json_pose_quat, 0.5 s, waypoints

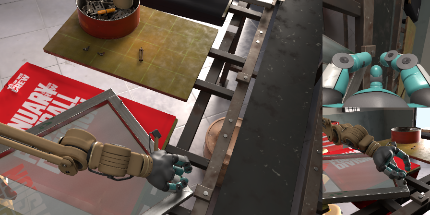R 818 -497 80, 81 -24 -53, 18 -76 62, 18, tips 0 -20 117, 16 9 117, -16 9 117. Camera 542 -850 1001, 27 52 -81, 92 -39 6
{"arm": {"position": [0.818, -0.497, 0.080], "rotation": [0.257, 0.843, 0.233, 0.411], "gripper": 0.018, "thumb": [0.000, -0.020, 0.117], "index": [0.016, 0.009, 0.117], "middle": [-0.016, 0.009, 0.117]}}

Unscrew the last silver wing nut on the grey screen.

{"arm": {"position": [0.822, -0.497, 0.080], "rotation": [0.326, 0.869, 0.090, 0.361], "gripper": 0.000, "thumb": [0.000, -0.014, 0.114], "index": [0.007, 0.004, 0.111], "middle": [-0.009, 0.005, 0.112]}}
